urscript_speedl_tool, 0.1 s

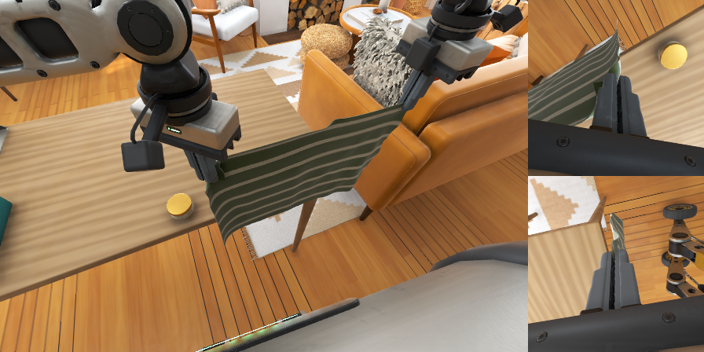R 268 269 363, 0 100 -1, 40 -1 -92, 2. L -87 279 207, 1 100 0, -93 1 37, 2. Base. Head -17 54. Camera 531, 0 81 58, 100 0 0

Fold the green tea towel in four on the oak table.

speedl(in_tool([0.000, 0.000, 0.000, 0.00, 0.00, 0.00]), a=5) # right
rq_move(254) # right
speedl(in_tool([0.000, 0.000, 0.000, 0.00, 0.00, 0.00]), a=5) # left
rq_move(255) # left
set_base([0.000, 0.000, 0.00])
set_head([0.00, 0.00])
